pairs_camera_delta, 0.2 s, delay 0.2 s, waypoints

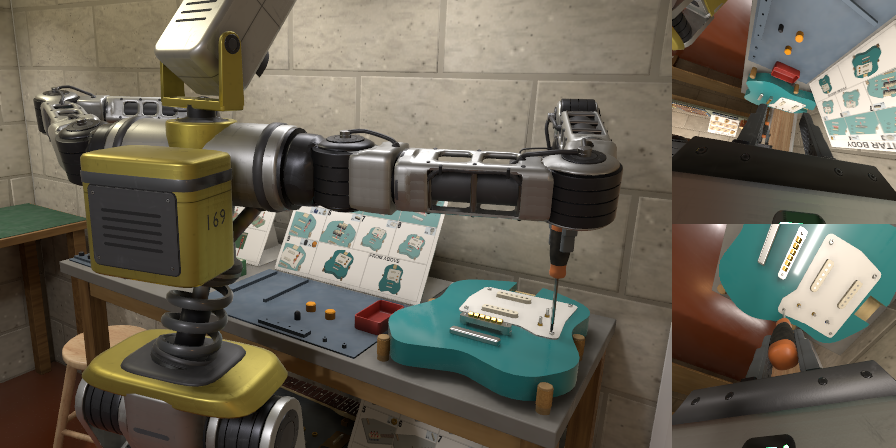R 385 30 983, -1 97 26, -13 -25 96, 29. L -140 -74 1194, 66 75 -6, 35 -24 91, 46. Base. Camera 503, 1 -97 -26

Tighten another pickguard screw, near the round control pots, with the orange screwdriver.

R: position x=+0 y=+4 z=+1 rotation rx=+0.0 ry=-2.2 rz=-0.5 grip=-29 | L: position x=+0 y=+0 z=+0 | base forward=+0 left=+0 turn_left=+0.0
